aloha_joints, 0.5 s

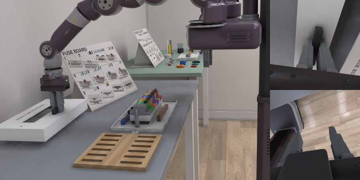R joints 62 27 44 109 -43 0 -19, 186 -425 132, 0 0 -100, 0 -100 0, 58. L joints 12 85 1 44 0 50 -93, 595 306 81, -1 0 -100, 99 17 -1, 14. Torso joints 845. Base. Camera -186 1347 427, 40 -89 -22, -92 -39 -6
[0.218, 1.489, 0.022, 0.769, 0.001, 0.866, -1.624, 0.15, 1.090, 0.473, 0.776, 1.899, -0.758, -0.005, -0.328, 0.61, 0.845, 0.000, 0.000, 0.000]

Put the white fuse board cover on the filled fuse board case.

[0.217, 1.281, 0.148, 1.023, 0.005, 0.686, -1.626, 0.00, 1.091, 0.473, 0.777, 1.899, -0.759, -0.006, -0.329, 0.61, 0.845, 0.000, 0.000, 0.000]
